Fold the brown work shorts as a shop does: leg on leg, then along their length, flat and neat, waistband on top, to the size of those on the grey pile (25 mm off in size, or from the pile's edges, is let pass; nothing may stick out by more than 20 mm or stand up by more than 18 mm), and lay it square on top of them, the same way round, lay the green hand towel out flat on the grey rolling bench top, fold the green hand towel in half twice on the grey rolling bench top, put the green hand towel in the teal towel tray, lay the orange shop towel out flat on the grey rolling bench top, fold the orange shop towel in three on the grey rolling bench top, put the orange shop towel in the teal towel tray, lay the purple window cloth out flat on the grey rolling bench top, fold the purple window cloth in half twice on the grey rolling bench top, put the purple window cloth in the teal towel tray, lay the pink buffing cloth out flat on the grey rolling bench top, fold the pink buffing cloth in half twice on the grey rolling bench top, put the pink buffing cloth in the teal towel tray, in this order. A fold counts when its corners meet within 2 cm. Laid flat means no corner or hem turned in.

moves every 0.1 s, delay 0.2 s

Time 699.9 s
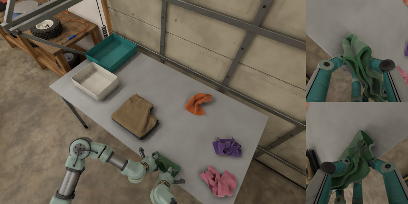C557 R527765305524578558469563429017t500484650i513510646m486510647e554700217 L507764322541578547552438558016t500516649i513491646m488490646e419695313

R511470516 L510472516t500493498
R512471516 L510472516
R511472515 L510473514
R511472513 L511473514t500493497
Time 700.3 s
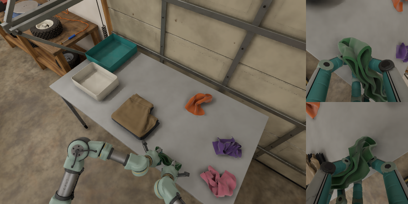C557 R531756310524578558469563428017t500485650i513510646m486510647e552697217 L511756327541578547552438558016t500515649i513490646m487490647e419692312

R510471512 L511473515
R511470513 L511473515
R511470514 L510472515
R510473514 L509473514
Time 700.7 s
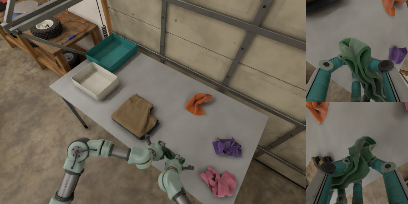C557 R535745316524578558469563428017t500485650i513510646m486510647e549693218 L516745334541578547552438558015t500515649i513490646m487490647e421690309

R508476513 L508475513
R506480510 L506480510
R505484507 L504484507
R503490503 L501490504
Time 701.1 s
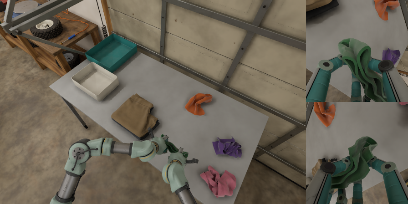C557 R539736322524578558469563428017t500485650i513510647m486510647e546691220 L519736339541578546552438558016t500515649i513490646m487490647e424688307

hold
hold
L499498499
hold
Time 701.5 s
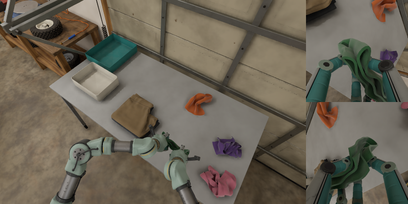C557 R540734323524578558469563429017t500485650i513510647m486510647e545690220 L520734340541578547552438558016t500515649i513490646m487490647e425688307

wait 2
R500498502 L500497502
R500496506 L501496506
R501494511500501500500 L503494512500501500500
R502493514500502500500 L504493516500502500500
R503492517500503499500 L505492518
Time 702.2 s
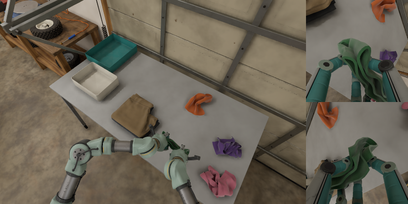C557 R540733324524578558469563429017t500485650i513510647m486510647e544691222 L520733342541578547552438558016t500515649i513490646m487490647e426688307

R503491518 L505491519500502500500
R503491517500502500500 L504491518501502500500
R504491515500502500500 L503491517501502499500
R503493512501502500500 L503493513501502499500
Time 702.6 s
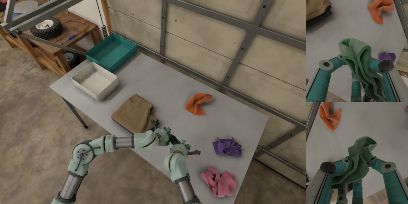C557 R541731331526578557468563429017t500485650i513510647m486510647e539691228 L522731349542578545554438557016t500515649i512490646m487490647e429690307

R502494509 L502495510
R501496505 L501497505
hold
hold
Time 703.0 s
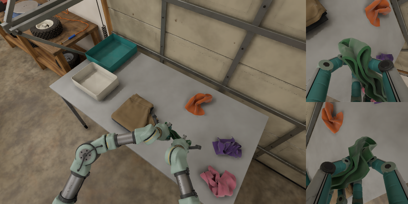C557 R543729335527578557466563430017t500485650i513510647m487510647e536692232 L524729354544578545555437555016t500515649i512490646m487490647e430692307

L498498499500500500500
hold
hold
hold
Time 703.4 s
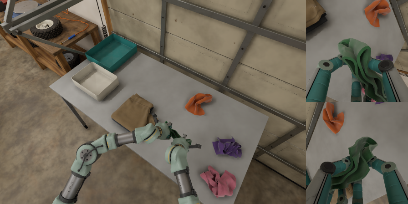C557 R543729336527578557466563430017t500485650i513510647m487510647e535692232 L524729354544578545555438555016t500515649i512490646m487490647e430692307

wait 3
R499498498
hold
hold
B501501500
B502504501
R500499499 B505510501
B507516502
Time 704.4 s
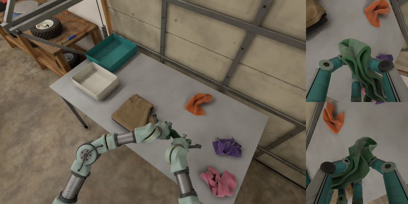C557 R543728336527577557466563430017t500485650i513510647m487510647e536692232 L524729354544578545555438555016t500515649i512490646m487490647e430692307

B510521502
B513525503
B515531504
B517536504
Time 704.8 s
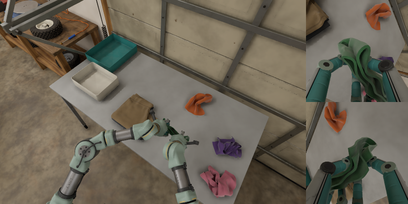C557 R538728343526577557466563430017t500485650i513510647m487510647e531692241 L519729361543578545555438556016t500515649i512490646m487490647e425692315

B520540505
B522544505
B524549506
B526553506
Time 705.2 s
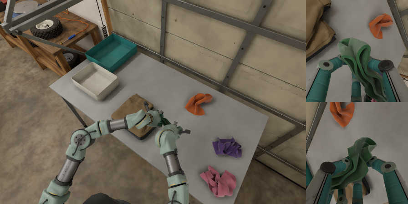C557 R528728359526577558467563430017t500485650i513510647m487510647e522692258 L509729377543578546554437556016t500515649i512490646m487490647e415692331

B527556507
L498499500 B528559507
B530562508
B532564508
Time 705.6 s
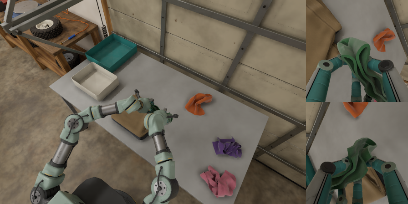C557 R514729382525578558469563429017t500485650i513510647m486510647e508692282 L494729400542578546553438557016t500515649i513490646m487490647e400692352

B533566508
B533568508
B534570508
B534571509
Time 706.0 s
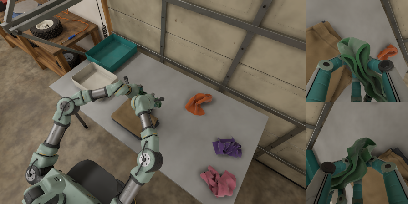C557 R495729410523578559470563428017t500485650i513510647m486510647e492692310 L475729427541578547552438558016t500515649i513490646m487490647e382692378

B534571509
B534571509
B535571508
B534570508
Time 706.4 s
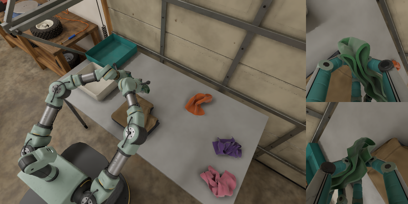C557 R474729440522578559472563428017t500485650i513510647m486510647e473692340 L453729457540578548550438560016t500515649i513490646m487490647e362692405

B533568508
B532566508
B532565508
B531563508
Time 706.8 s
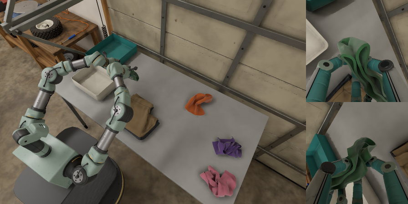C557 R453729469521578560474563427017t500485650i513510646m486510647e455692368 L432729485539578549549438561016t500515649i513490646m487490647e342692431

B529560507
B527556507
B526553506
B524549506
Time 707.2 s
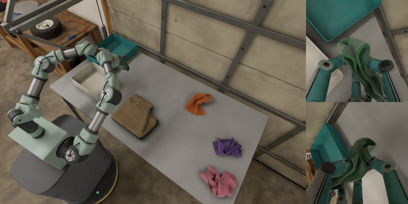C557 R433729494519578560475563426017t500485650i513510646m486510647e438692393 L412729510538578550548438562016t500515649i513490647m487490647e324692453

B522545505
B520541505
B518536504
B516531504
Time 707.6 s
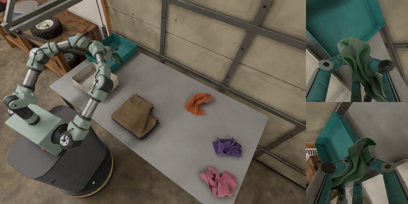C557 R419729511519578560476563426017t500485650i513510646m486510647e428692407 L398729527537578550547438563016t500515649i513490647m487490646e313692466

B513526503
B510522503
B508516502
B505511501
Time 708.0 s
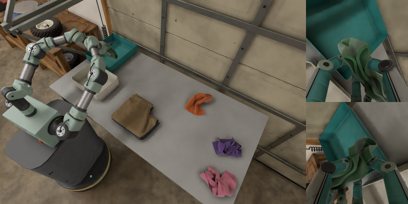C557 R408729525518578560477563426017t500485650i513510646m486510647e417692422 L386729540536578551546438563016t500515649i513490647m487490646e301692480

B503505500
hold
hold
hold
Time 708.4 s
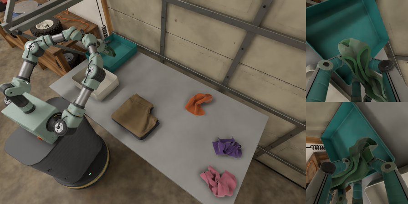C557 R405728529518578561478563426017t500485650i513510646m486510647e415692425 L383729544536578551546438563016t500515649i513490647m487490646e299692482

hold
hold
B501502498
B508508492
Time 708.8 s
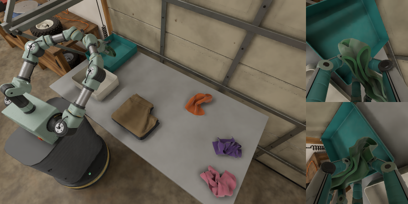C557 R405728528518577561477563426017t500485650i513510646m486510647e415692425 L384729544536578551546438563016t500515649i513490647m487490646e299692482

B517517483
B521522479
B517518483
hold
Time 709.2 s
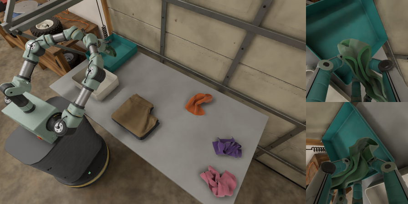C557 R409728530519577561475564427017t500485650i513510646m486510647e414692429 L387728546538578550548437561016t500515649i513490647m487490646e301692490

hold
hold
L501495493
hold
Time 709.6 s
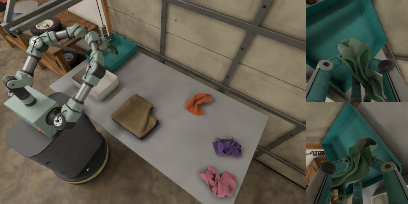C557 R410728534521578560474563427017t500485650i513510646m486510647e414691429 L389729550539578549549438561016t500515649i513490647m487490646e301691493

hold
hold
hold
hold
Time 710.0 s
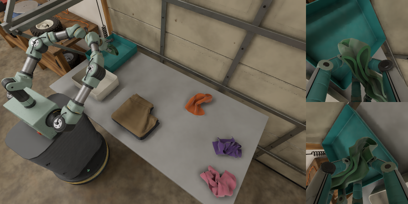C557 R410729534521578560474563427017t500485650i513510646m486510647e414692430 L389729550539578549549438561016t500515649i513490647m487490646e302692493

hold
hold
hold
hold
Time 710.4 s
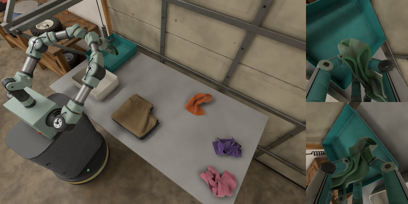C557 R410728534521577560474563427017t500485650i513510646m486510647e414692430 L389729550539578549549437561016t500515649i513490647m487490646e301692493

hold
R499499502501500499500 L499500502501500499500
R500500507502500499500 L500501508502500499500
R500504514503500498500 L500505516503500498500
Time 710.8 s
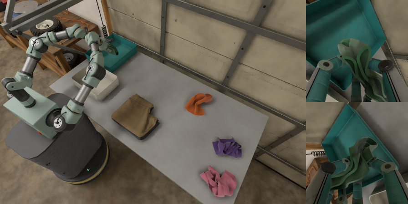C557 R410728534521577560474563427017t500485650i513510646m486510647e414692430 L389729550539578549549437561016t500515649i513490647m487490646e301692493

R500508520504500497500 L501507522504500497500
R501511524505500496500 L501511526506500496500
R502511526506499496500 L501513527507500495500
R504513525507499496500 L502515526507500495500
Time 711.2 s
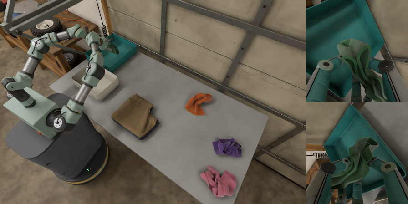C557 R410731541523574563476567430017t500485650i513510646m486510647e410696435 L390732558541574553547433558016t500515649i513490647m487490646e302696495

R505515524508500496500 L505515524507500495500
R507518521507501496500 L508516521507500495500
R508521519507501496500 L509518518507500496500
R508522517506500496500 L509520517506501496500
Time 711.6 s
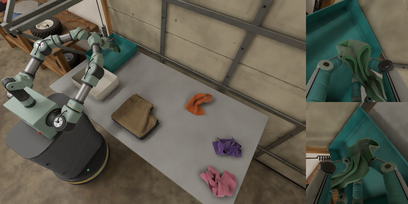C557 R412737551526567569479574436017t500485650i513510646m486510647e407703440 L391738568545567559543426552016t500515649i513490646m487490646e303703498

R508524516506500496500 L508522516506501496500
R507525513506501496500 L507524514506501496500
R505527511506501496500 L506525511506500496500
R504528507505501497500 L505526509505500497500
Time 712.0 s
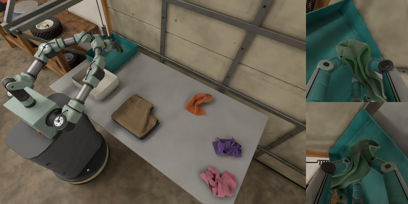C557 R415744557529562573482578440017t500485650i513510646m486510647e406709443 L394745574549561562540421546016t500515649i513490646m487490646e305709499

R504529505503500498500 L504528506
R503530504502500499500 L503530504
R503530503 L502531502
R501528500499500501500 L500529499499500500500
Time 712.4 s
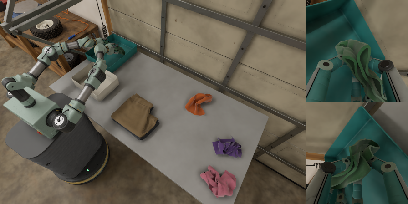C557 R417757561532557576485582445017t500485650i513510646m486510647e406718446 L397757578550557565538418542016t500515649i513490646m487490646e307719501

R500524497497500502500 L499527497498500501500
R498517495497500502500 L498520495497500502500
R497513494497500502500 L497514495497500502500
L497506495
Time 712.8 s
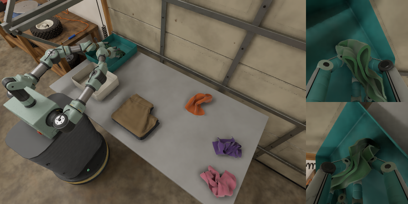C557 R417767561531560574483580443017t500485649i513510646m486510647e405724447 L397767578550559564539419544016t500514649i513490646m487490646e308725501

hold
R499499498
hold
hold
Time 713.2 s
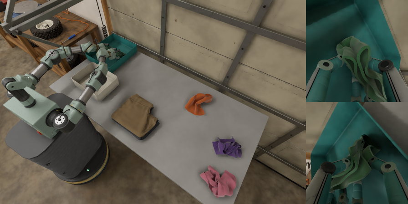C557 R417768561530561573482579441017t500485649i513510647m486510647e405725447 L396769578549560563540420546016t500514649i513490646m487490647e308726501

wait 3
R499498496
L499498496
hold
hold
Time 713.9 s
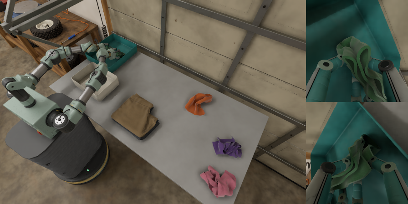C557 R417769561530561573482579441017t500485649i513510647m486510647e405725447 L396769578549560563540420546016t500514649i513490646m487490647e308726501

hold
R499500496 L498500497
R498501495 L498501496499500501500
R497502493499500501500 L497503495
R497503492498500501500 L496504494498500501500
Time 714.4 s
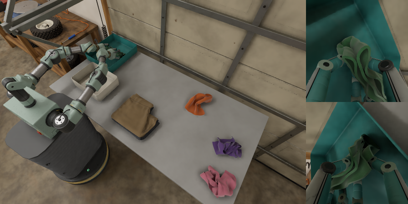C557 R416769560530561573482579441017t500485649i513510647m486510647e406725447 L396769577549561563540421546016t500514649i513490646m487490647e308726502

R496504491498500502500 L495506493498500501500
R495505492498500501500 L494506492497500502500
R495506492498500502500 L494507491497500502500
R496507491497500502500 L495506491497500502500
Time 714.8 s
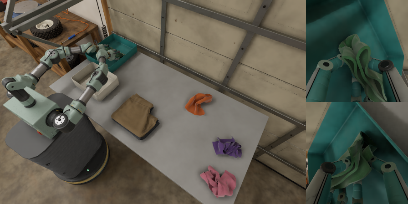C557 R415771558529563572481577440017t500485649i513511647m486510647e407724446 L395771576548563561541422548016t500514649i513490647m487490647e307726502

R496507490497500502500 L494506491497500502500
R496506489497500502500 L494506491497500502500
R496505490497500502500 L494506491497500503500
R496505490496500503500 L494506491496500503500
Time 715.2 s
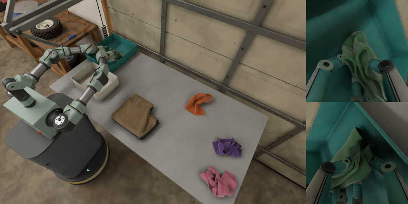C557 R414774555528567569479575437017t500485649i513511647m486510647e409724445 L393775573546567558543426551016t500514649i513489647m487490647e305725503

R495505491496500502500 L495505492
R495505492497500502500 L494505493497500502500
R495504494498500501500 L495504494498500502500
R497502495498501501500 L496503494498500501500
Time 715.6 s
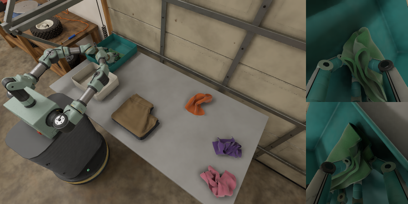C557 R412776553526570567477571434017t500485649i513511647m486510647e410724445 L392777570545570556545429554016t500514649i513489647m487489647e304725503

R498501496
R499499497499500501500 L498499497499500500500
hold
hold
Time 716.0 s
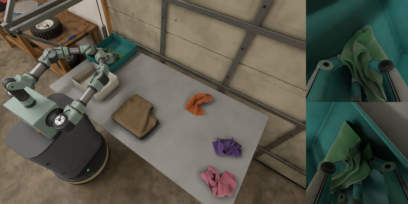C557 R411777552525572565476570432017t500485649i513511647m486511647e410724445 L391779569544572554546431555016t500514649i513489647m487489647e303725503

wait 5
R499500498
R498501497 L498498497
R498502496 L497498496
R498501495 L496498495
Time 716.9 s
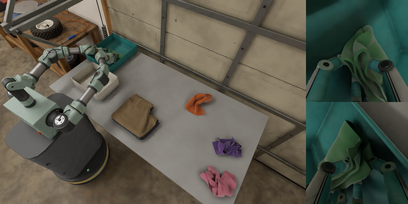C557 R411778552525572565476569432017t500485649i513511647m486511647e410724445 L391779569544572554546431555016t500514649i513489647m487489647e303725503

R498500495 L497498495
R498499496 L498498495
hold
L499498498
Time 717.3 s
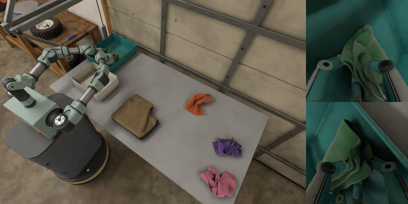C557 R411779551525572565476569432017t500486649i513511647m486511647e411724444 L390779568544572554546431555016t500514649i513489647m487489647e302724504

hold
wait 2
Rt500497499
hold
hold
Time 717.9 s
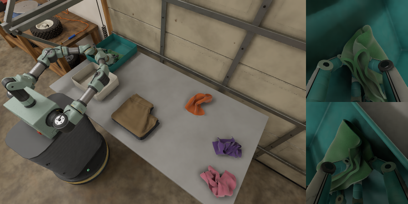C557 R411778551525572565476569432017t500485649i513511647m486511647e411724444 L390778568544572554546431556016t500514649i513489647m487489647e302724504

Rt500497499
hold
Rt500497499
Rt500497499
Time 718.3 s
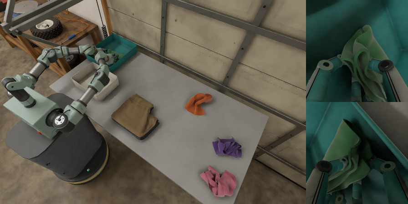C557 R411779551525572565476569432020t500479648i514509647m486509647e411724444 L390778568544572554546431556016t500514649i513489647m487489647e302724504

hold
Rt500497499
Rt500496500
Rt500495500
